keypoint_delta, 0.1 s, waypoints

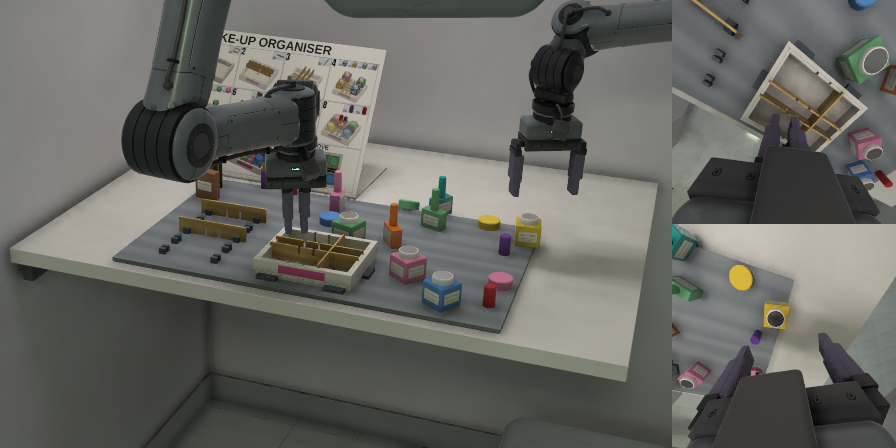R 375 642 1647, 0 100 0, 99 0 14, 94. L -46 679 1548, 2 100 4, 99 -2 10, 14. Base. Camera 767, 1 40 92, 100 -3 0

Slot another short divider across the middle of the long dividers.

R500499500 L463501533495500509502501486 B500500500
